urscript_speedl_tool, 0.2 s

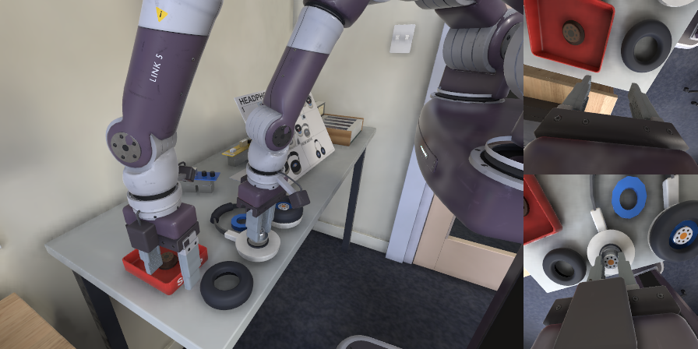R -10 355 454, -10 99 8, 63 0 78, 27. L -148 333 322, 0 100 0, 91 0 -41, 68. Base. Camera 412, -1 45 89, 100 1 0

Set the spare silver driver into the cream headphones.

speedl(in_tool([0.007, 0.000, 0.017, 0.00, 0.00, 0.00]), a=5) # right
rq_move(255) # right
speedl(in_tool([0.000, 0.000, 0.000, 0.00, 0.00, 0.00]), a=5) # left
rq_move(71) # left
set_base([0.000, 0.000, 0.00])
